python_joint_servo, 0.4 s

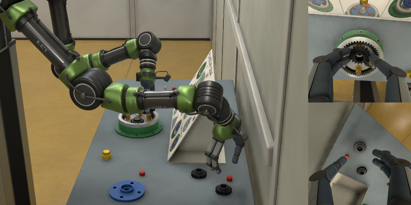R joints 9 37 60 33 -74 123, 728 -265 100, 0 0 -100, -70 -71 0, 58, tips 0 -38 146, 12 37 147, -12 37 147. L joints -2 -4 117 41 -105 109, 428 140 90, 0 0 -100, 6 -100 0, 40, tips 0 29 145, 12 -28 146, -12 -28 147. Torso joints 668. Base. Camera 748 -1570 852, -16 91 -39, 99 16 -2
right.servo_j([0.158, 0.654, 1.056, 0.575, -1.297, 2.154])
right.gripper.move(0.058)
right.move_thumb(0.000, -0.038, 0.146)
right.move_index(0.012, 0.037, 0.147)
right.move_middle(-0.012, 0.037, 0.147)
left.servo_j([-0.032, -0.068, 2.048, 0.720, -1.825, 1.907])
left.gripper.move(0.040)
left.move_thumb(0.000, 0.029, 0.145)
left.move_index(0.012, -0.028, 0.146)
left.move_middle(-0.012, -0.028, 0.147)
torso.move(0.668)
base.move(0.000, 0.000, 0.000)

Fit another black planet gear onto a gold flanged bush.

right.gripper.move(0.059)
right.move_middle(-0.012, 0.038, 0.147)
left.servo_j([-0.032, -0.080, 2.026, 0.712, -1.794, 1.890])
left.gripper.move(0.025)
left.move_thumb(0.000, 0.019, 0.142)
left.move_index(0.012, -0.019, 0.145)
left.move_middle(-0.012, -0.018, 0.145)
